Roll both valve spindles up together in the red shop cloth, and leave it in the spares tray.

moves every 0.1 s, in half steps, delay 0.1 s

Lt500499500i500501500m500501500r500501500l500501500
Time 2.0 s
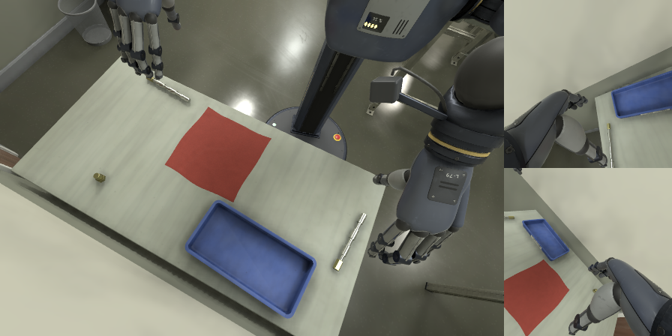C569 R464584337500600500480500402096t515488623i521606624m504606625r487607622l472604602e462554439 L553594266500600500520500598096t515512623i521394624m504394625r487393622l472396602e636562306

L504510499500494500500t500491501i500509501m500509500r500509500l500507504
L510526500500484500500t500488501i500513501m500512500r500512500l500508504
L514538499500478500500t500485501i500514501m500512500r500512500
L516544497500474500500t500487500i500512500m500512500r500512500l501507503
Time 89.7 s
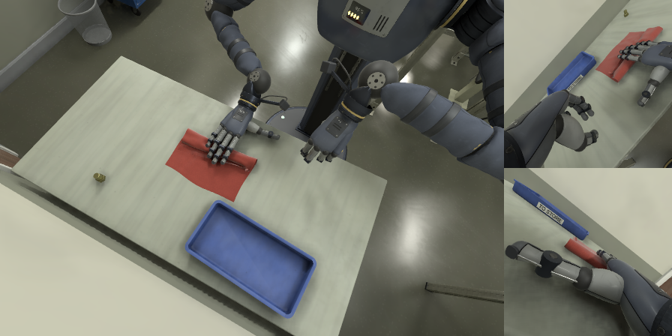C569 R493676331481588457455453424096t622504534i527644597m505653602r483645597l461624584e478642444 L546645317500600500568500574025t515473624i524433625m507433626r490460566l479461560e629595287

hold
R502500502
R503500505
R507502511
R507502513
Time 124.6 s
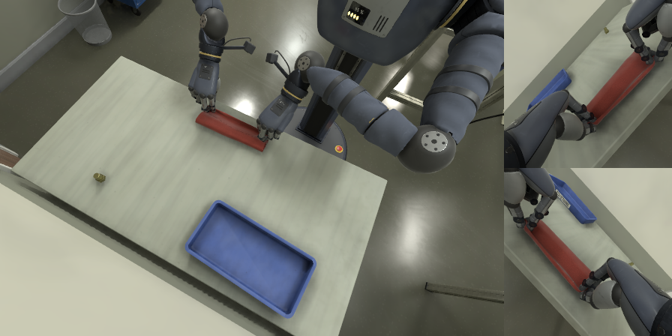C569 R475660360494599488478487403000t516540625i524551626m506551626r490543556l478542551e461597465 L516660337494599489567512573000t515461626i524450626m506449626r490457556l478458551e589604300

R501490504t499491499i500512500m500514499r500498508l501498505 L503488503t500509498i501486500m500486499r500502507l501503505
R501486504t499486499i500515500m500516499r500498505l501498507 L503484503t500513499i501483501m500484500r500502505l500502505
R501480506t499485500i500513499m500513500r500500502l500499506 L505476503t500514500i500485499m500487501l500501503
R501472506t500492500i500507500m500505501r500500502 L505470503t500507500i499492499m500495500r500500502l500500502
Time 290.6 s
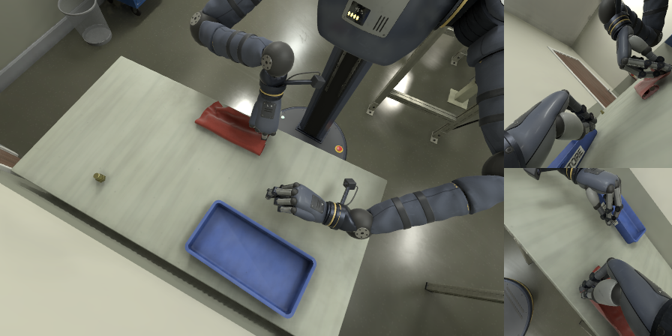C569 R520658341505597525481525405000t514543626i524550626m505552626r490543556l478542551e471633409 L519652289419556517551582473000t515457625i524450625m506451625r490459562l478460556e636608290

R509508512
R506504509
hold
R500500500
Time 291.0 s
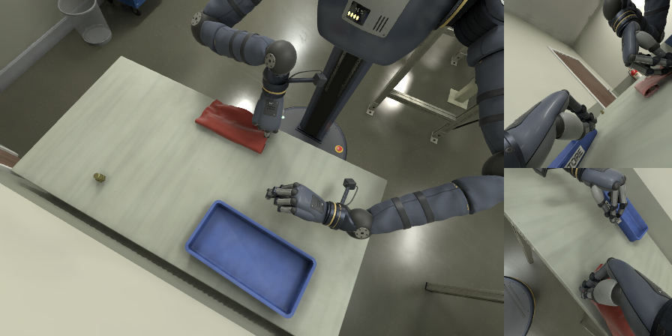C569 R521659343505597525481525405000t514543626i524550626m505552626r490543556l478542551e471633410 L519652289419556517551582473000t515457625i524450625m506451625r490459562l478460556e636608290

hold
hold
hold
hold
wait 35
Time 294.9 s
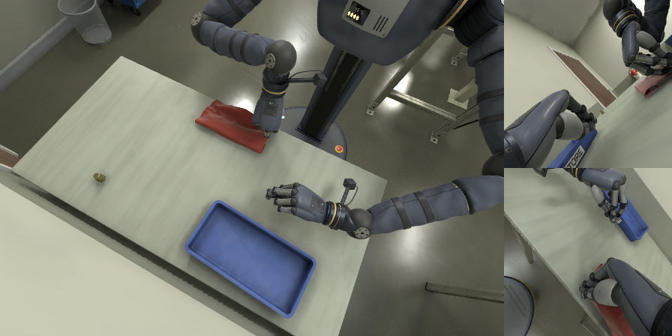C569 R521659343505597525481526405000t514543626i524550626m505552626r490543556l478542551e471633410 L519652289419556517551582473000t515457625i524450625m506451625r490459562l478460556e636608290

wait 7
R507498521t503519493
R511496543t502508497i500500499m501500498r500499502l500499501
R509488549t501487500i501517501m501516499r500499504l501498505
R501478541t501473499i501527500m501525499r500498508l500499506
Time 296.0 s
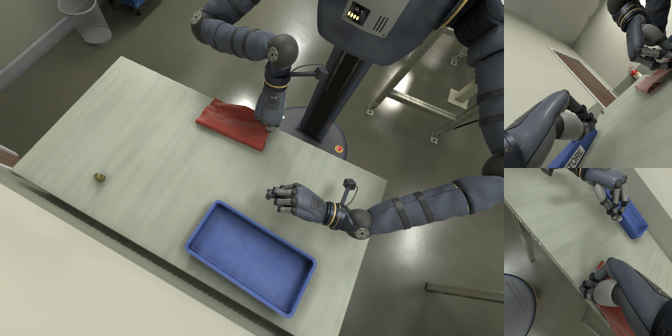C569 R523658350505597525481525405000t514542625i524554627m506556625r490542558l478540552e470633414 L519652289419556517551582473000t515457625i524450625m506451625r490459562l478460556e636608290

R480466521494508501500t501473500i500527499m500521500l501499507
R457460499486516503500t500481499m500514500r500499505
R442468486482520504500i499506499
R437480483483522506500
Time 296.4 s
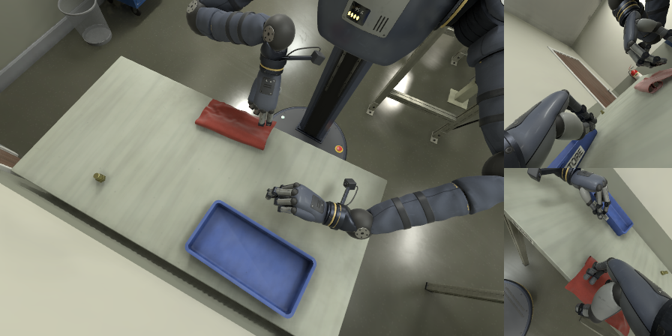C569 R515651351505599516472516406050t515515625i524580626m507579625r490540565l479539559e466630420 L519652289419556517551582473000t515457625i524450625m506451625r490459562l478460556e636608290

R436492481485520505500
R440500478487518505500
R443506476487516505500
R447508473489514505500
